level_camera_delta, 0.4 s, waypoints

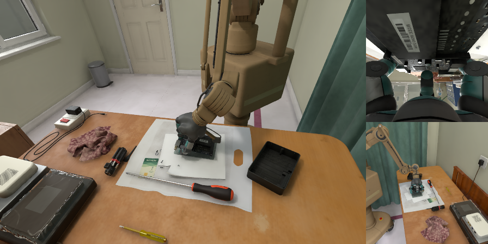R -51 452 481, -57 79 21, -67 -30 -68, 60, tips 0 -63 120, 50 29 119, 1 -1 112. Camera 508, -6 62 78, 100 10 0

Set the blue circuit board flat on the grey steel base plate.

R501506501500500500485t500508500i492494500m499498500
